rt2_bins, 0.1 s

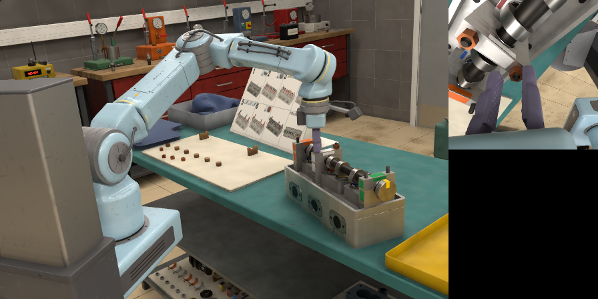R 367 -397 167, 1 -1 -100, -99 -17 0, 23. Base. Camera -688 -627 535, 87 39 -32, 38 -92 -9

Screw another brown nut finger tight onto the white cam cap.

0 127 127 128 128 128 132 172 128 128 128
